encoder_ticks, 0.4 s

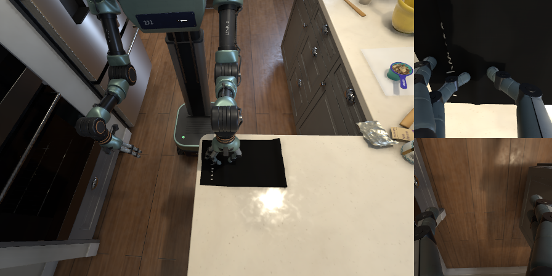R joints 24 0 81 0 -105 -90, 544 -238 828, 0 0 -100, 0 100 0, 126, tips 0 -75 146, 12 74 147, -12 74 147. L joints 36 0 82 -2 -112 -90, 603 241 937, 11 2 -99, -1 100 2, 47, tips 0 14 146, 12 -74 147, -12 -27 148. Torso joints 741. Camera 859 242 1586, -47 -11 -88, -6 99 -9
2324,2048,2969,2047,851,1024,126,0,-75,146,12,74,147,-12,74,147,2458,2045,2984,2029,773,1025,47,0,14,146,12,-74,147,-12,-27,148,741

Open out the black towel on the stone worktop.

2324,2048,2969,2047,851,1024,126,0,-75,146,12,74,147,-12,74,147,2471,2059,2971,2046,760,1024,53,0,15,145,12,-73,147,-12,-39,148,741
